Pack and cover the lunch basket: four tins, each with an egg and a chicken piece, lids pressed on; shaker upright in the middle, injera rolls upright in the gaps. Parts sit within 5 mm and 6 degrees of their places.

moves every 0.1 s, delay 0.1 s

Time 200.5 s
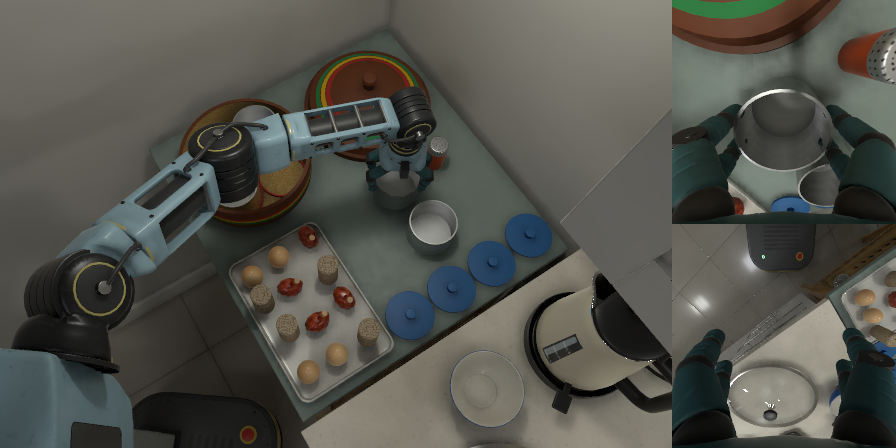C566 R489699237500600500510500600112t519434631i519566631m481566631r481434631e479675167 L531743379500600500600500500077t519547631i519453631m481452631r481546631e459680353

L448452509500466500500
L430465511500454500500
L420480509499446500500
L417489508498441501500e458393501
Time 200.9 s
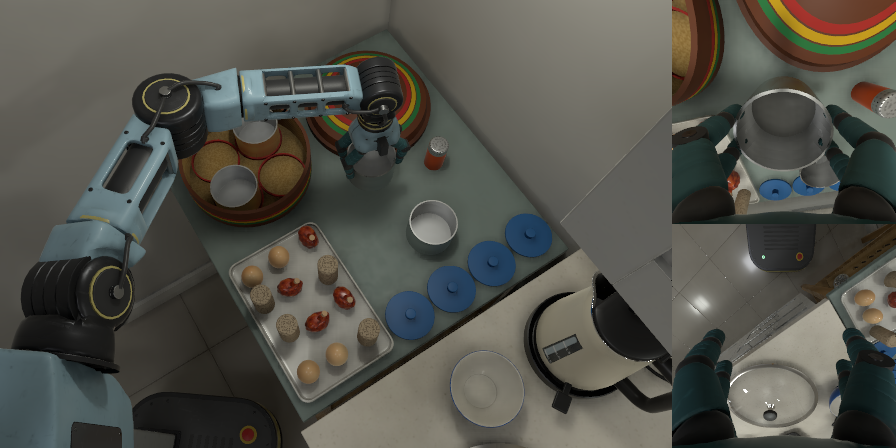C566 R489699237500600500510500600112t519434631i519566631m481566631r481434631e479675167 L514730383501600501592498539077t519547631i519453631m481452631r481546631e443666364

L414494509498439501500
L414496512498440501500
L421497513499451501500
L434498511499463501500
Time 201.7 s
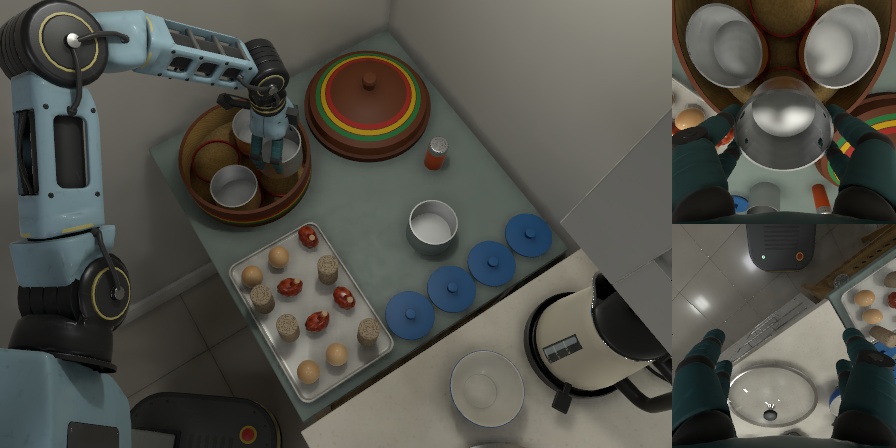C566 R489699237500600500510500600112t519434631i519566631m481566631r481434631e479675167 L473728389500600500525500597077t519547631i519453631m481452631r481546631e422624358

hold
hold
hold
L499512499
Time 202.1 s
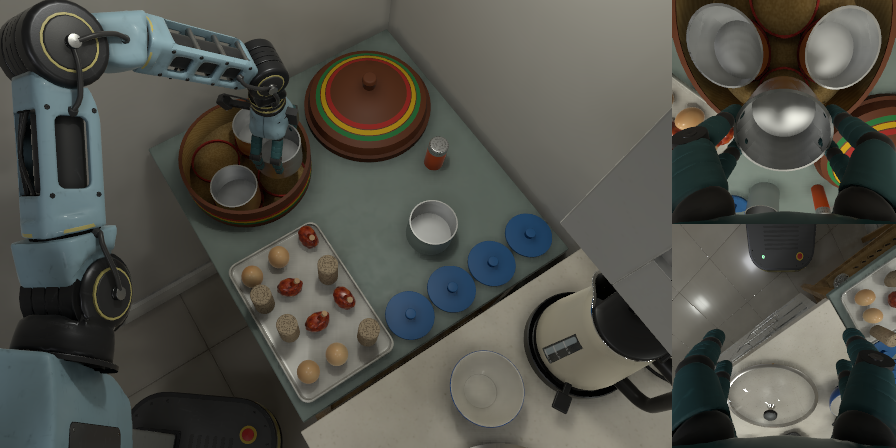C566 R489699237500600500510500600112t519434631i519566631m481566631r481434631e479675167 L473728389500600500524500597077t519547631i519453631m481452631r481546631e422624358

L499526499
L499538499
L498540499
L498533499
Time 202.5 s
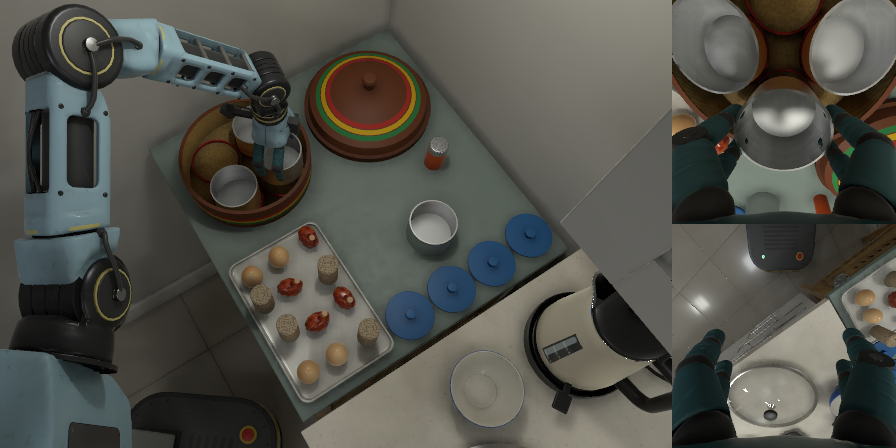C566 R489699237500600500510500600112t519434631i519566631m481566631r481434631e478675167 L474737389500600500524500597077t519547631i519453631m481452631r481546631e425628360

L498523499
L498514499i501521499m501523499r501478499
L499510499i501521499m501523499r501478499
L499506498i501521499m501523499r501478499
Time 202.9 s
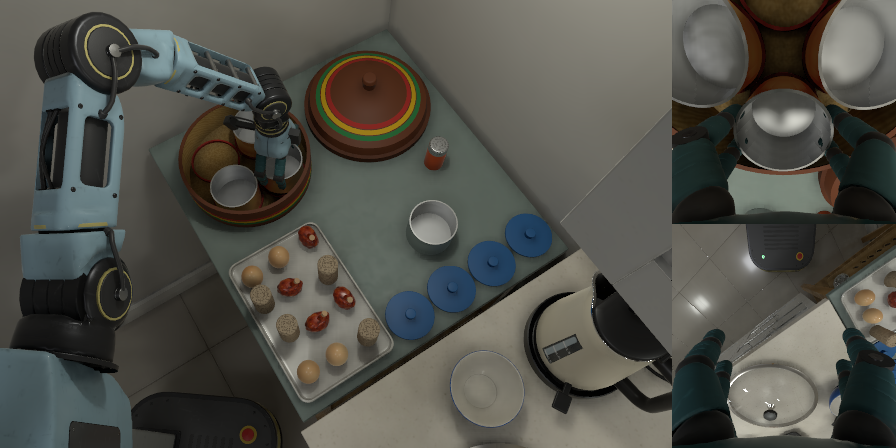C566 R489699237500600500510500600112t519434631i519566631m481566631r481434631e478675167 L473745389500600500524500597077t519547631i519453631m481452631r481546631e427634363

L499503499i501521499m501523499r501478499
Li501521499m501523499r501478499
Li501521499m501523499r501478499
Li501521499m501523499r501478499
Li502521499m502523499r502478499
Lt499493500i501511500m501511500r501489500
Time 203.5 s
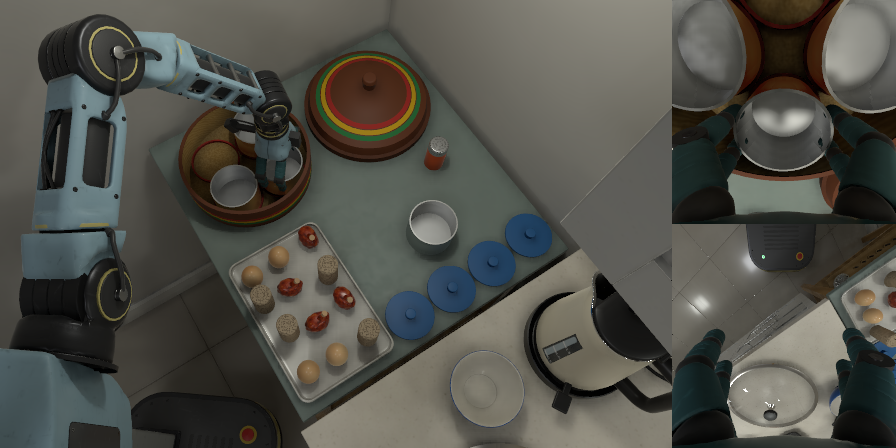C566 R489699237500600500510500600112t519434631i519566631m481566631r481434631e478675167 L473747389500600500524500597077t519547631i519453631m481452631r481546631e428635363

L499498499t499500500i500501500m500500499r500501500
Lt500502500i500498500m500498500r500502500
L499497499t500504500i500496500m500496500r500504500
L499494499t500509500i500491500m500491501r500509500
L499490499t500509500i500490500r500509500
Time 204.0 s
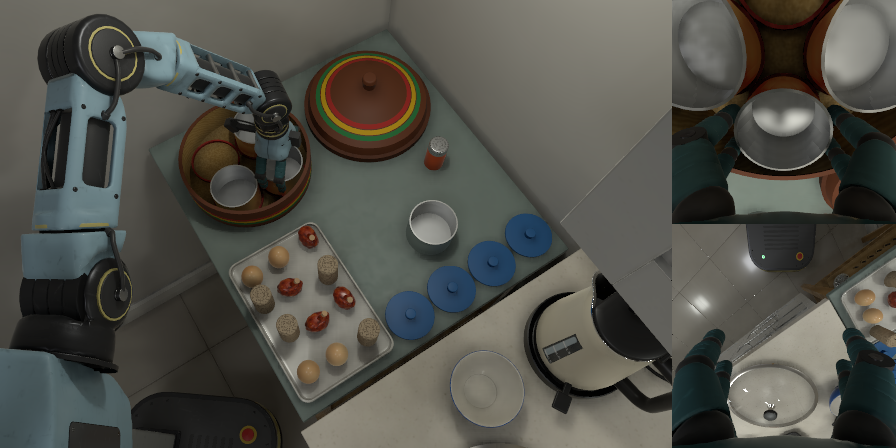C566 R489699237500600500510500600112t519434631i519566631m481566631r481434631e479675167 L473746389500600500524500597084t519550631i519450631m481449631r481550631e428635363

L502480497t500505500i500494500m500496500r500506500
L508466495i500498500
L523459489
L542461480e506496498
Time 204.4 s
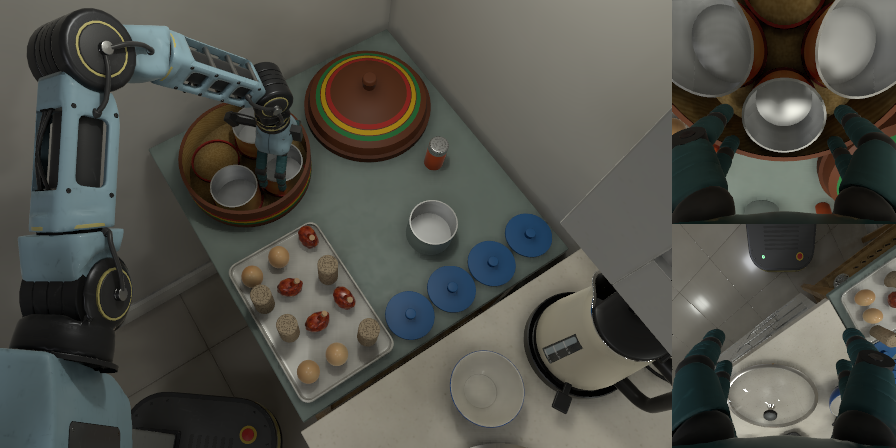C566 R489699237500600500510500600112t519434631i519566631m481566631r481434631e478675167 L475739389500600500524500597099t519557631i519442631m481443631r481557631e427631362

L559472472500501501500
L571485468
L570495468499501500500
L562499472499501499500
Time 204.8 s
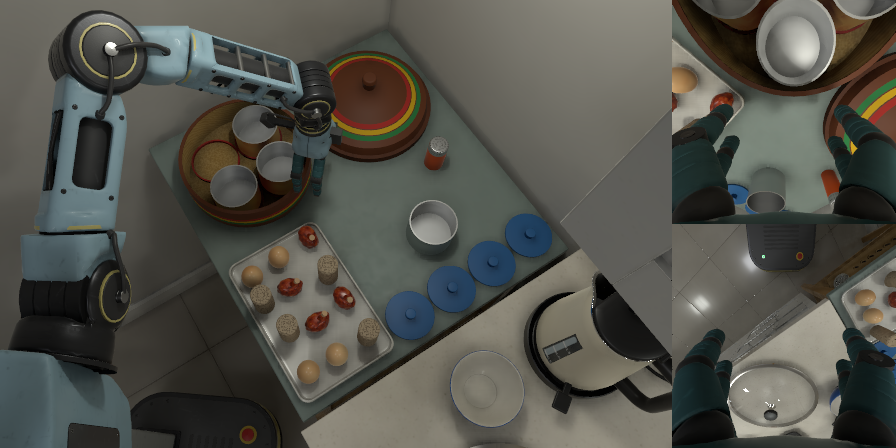C566 R489699236500600500510500600112t519434631i519566631m481566631r481434631e479675167 L495730379499600501526500597098t519557631i519442631m481443631r481557631e431632362

L552500475
Re500500500 L546500479e514597504
L547501480e523610491
L551502478e540598476
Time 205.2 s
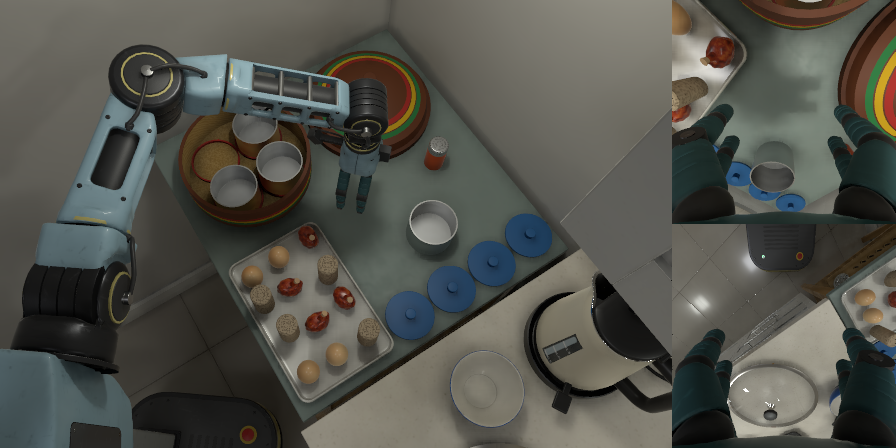C566 R489699237500600500510500600112t519434631i519566631m481566631r481434631e479675167 L511730372499600499527501596098t519557631i519442631m481443631r481557631e438653365

L560503471501500499500
L569503465
L569504465502502499500
L561506469
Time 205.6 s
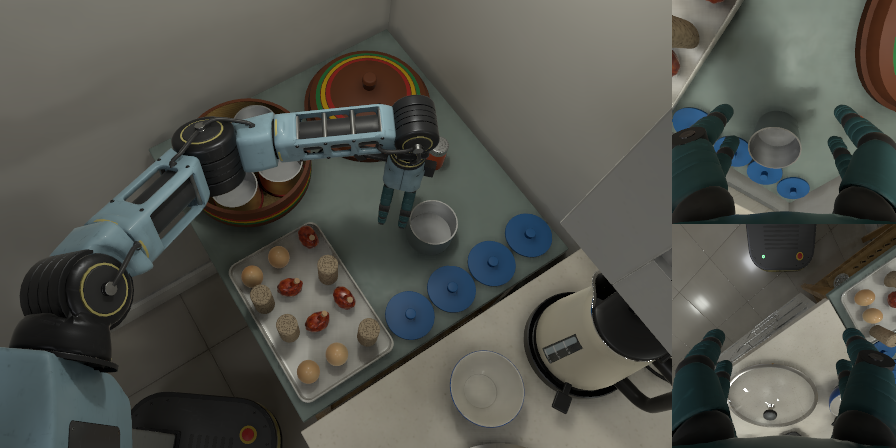C566 R489699237500600500510500600112t519434631i519566631m481566631r481434631e478675167 L530731365499600498525502597098t519557631i519442631m481443631r481557631e454680356

L543506478
L523503487
hold
hold
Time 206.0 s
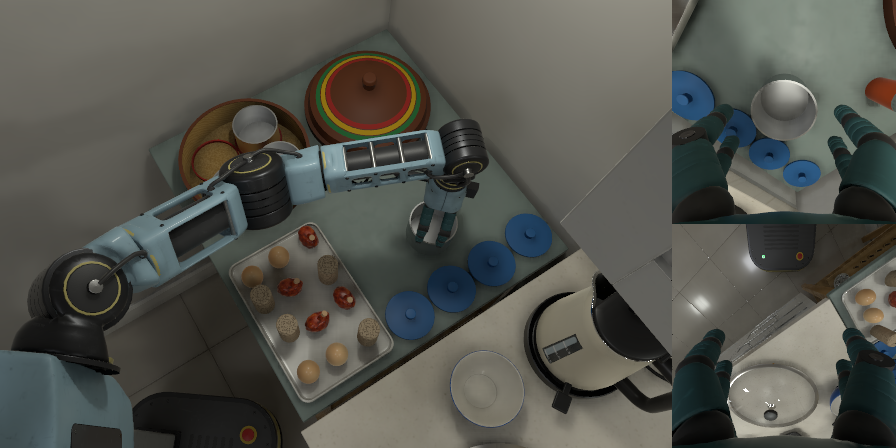C566 R489699236500600500510500600112t519434631i519566631m481566631r481434631e479675167 L547734356499600499527501596098t519557631i519442631m481443631r481557631e471681343

hold
hold
hold
hold
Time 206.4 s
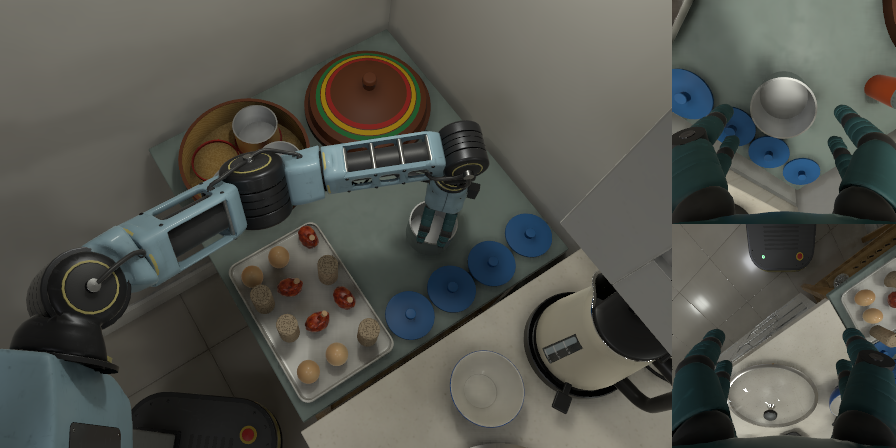C566 R489699237500600500510500600112t519434631i519566631m481566631r481434631e478675167 L547734356500600500527500596098t519557631i519442631m481443631r481557631e471681342

L499511499t500505500i500496500m500495500r500505500
L499523499
L499532499
L499531499
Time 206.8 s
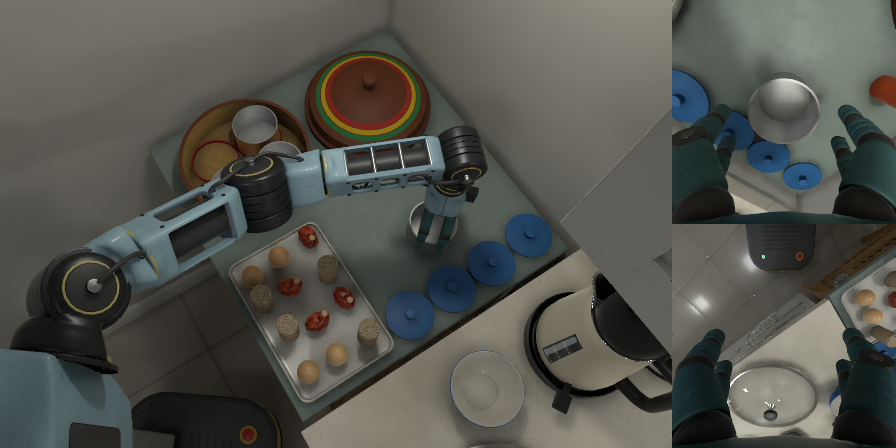C566 R489699237500600500510500600112t519434631i519566631m481566631r481434631e478675167 L547738356500600500527500596106t519562631i519439631m481439631r481561631e472682342

L499525498
L499518498
L498510499
hold
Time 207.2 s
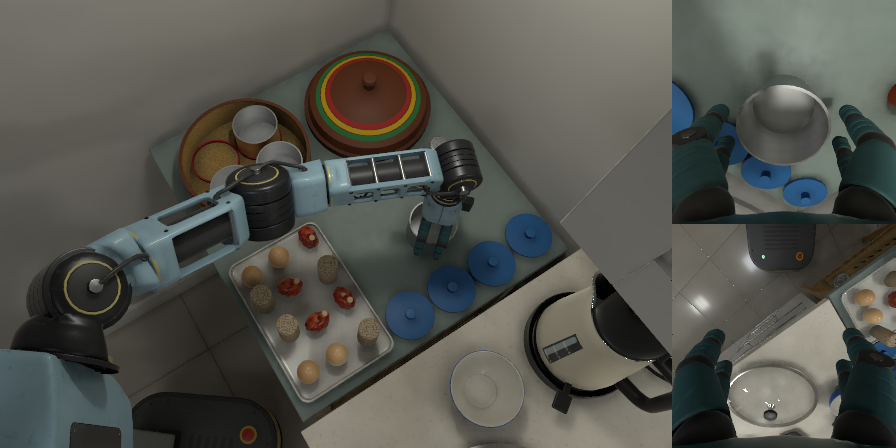C566 R489699237500600500510500600112t519434631i519566631m481566631r481434631e478675167 L548747356500600500527500596108t519562631i519438631m481438631r481562631e473684339

hold
hold
L499499498t500494500i500505500m500507500r500495500
L498500498t500488500i500511500m500513500r500489500
Lt500489500i500511500m500512500r500489500
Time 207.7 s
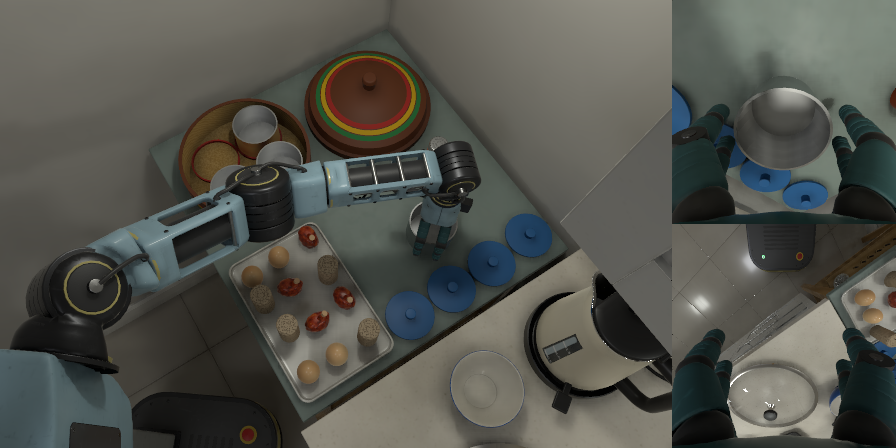C566 R489699237500600500510500600112t519434631i519566631m481566631r481434631e479675167 L547748356500600500527500596105t519560631i519439632m481439631r481561631e473685339

L498500499t500489500i500510500m500512500r500489500
Lt500496500i500510500m500505500r500490500
Lt500501500i500503500m500500501r500496500
Lt500499500i500499500m500502500r500501500
